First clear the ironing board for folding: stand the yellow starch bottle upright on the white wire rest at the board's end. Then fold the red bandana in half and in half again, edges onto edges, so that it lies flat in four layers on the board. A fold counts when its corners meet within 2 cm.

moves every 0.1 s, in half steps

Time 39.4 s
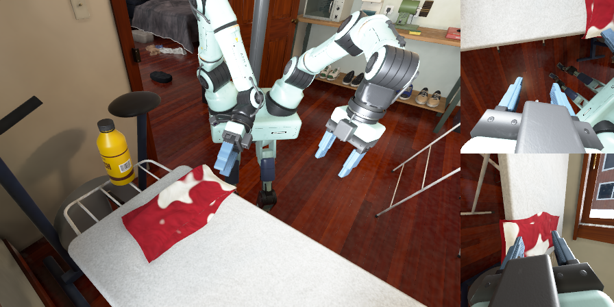C538 R494614374465558427479419445058e486518443 L559594359482598500446490584060e586538432

R545518563467534513500
R540526559467532513500
R528538545470526512500
R515552532473518515500
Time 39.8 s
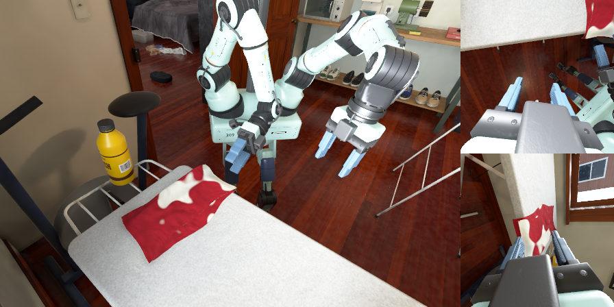C538 R502619384446540426477408467058e506526436 L559594359482598500446491584060e586538432

R500564516476510514500
R491566505482504514500
R487558500487502510500
R488544499491500508500
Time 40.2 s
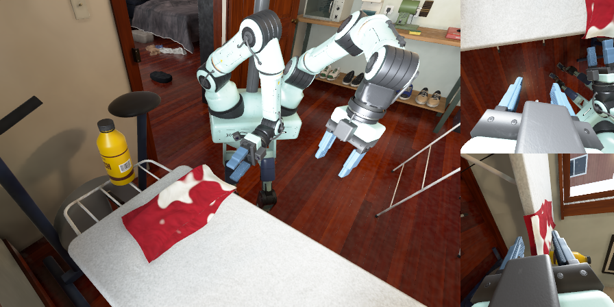C538 R502628386440527425483404479058e520539430 L559594359482598500446491584060e586538432

R493526499495500503500
hold
R500504500
hold
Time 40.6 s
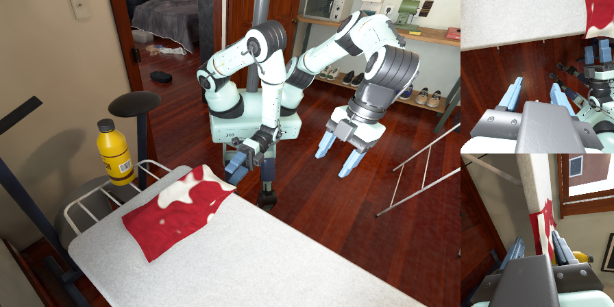C538 R501631386440525424484403481058e523543428 L559594359482598500446491584060e586538432

hold
R490506484
R479510468
R468512457
